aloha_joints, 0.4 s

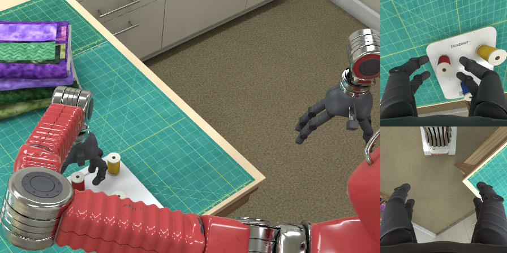R joints 97 6 -68 98 97 -111 4, 395 56 233, 0 0 -100, 0 100 0, 126, tips 18 -74 147, 18 74 147, -18 74 147, -18 -74 147. L joints 33 108 -46 106 -78 72 -59, 320 600 67, 0 0 -100, 47 -88 0, 59, tips 18 38 147, 18 -37 147, -18 -37 147, -18 37 147. Torso joints 446. Camera -527 375 1218, 67 -1 -74, 9 -99 9
[0.568, 1.892, -0.805, 1.852, -1.362, 1.248, -1.036, 0.47, 0.018, 0.038, 0.147, 0.018, -0.037, 0.147, -0.018, -0.037, 0.147, -0.018, 0.037, 0.147, 1.691, 0.099, -1.194, 1.708, 1.699, -1.940, 0.074, 1.00, 0.018, -0.074, 0.147, 0.018, 0.074, 0.147, -0.018, 0.074, 0.147, -0.018, -0.074, 0.147, 0.446]

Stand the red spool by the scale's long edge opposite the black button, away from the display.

[0.571, 1.896, -0.795, 1.851, -1.357, 1.259, -1.038, 0.52, 0.018, 0.040, 0.147, 0.018, -0.041, 0.147, -0.018, -0.041, 0.147, -0.018, 0.041, 0.147, 1.691, 0.099, -1.194, 1.709, 1.700, -1.940, 0.075, 1.00, 0.018, -0.074, 0.147, 0.018, 0.074, 0.147, -0.018, 0.074, 0.147, -0.018, -0.074, 0.147, 0.446]
